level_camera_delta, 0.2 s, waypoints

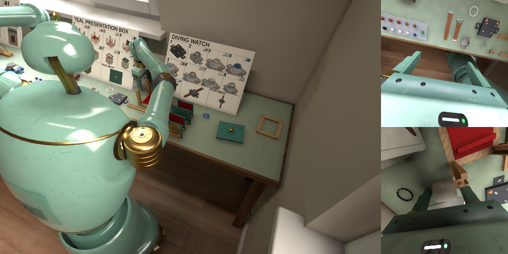R -231 716 918, 0 100 0, -51 0 -86, 68. L -563 540 812, 0 100 0, 91 0 -42, 110. Base. Camera 749, 1 76 65, 100 -2 0

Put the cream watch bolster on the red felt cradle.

R500500500500500500460 L500500500 B500500500
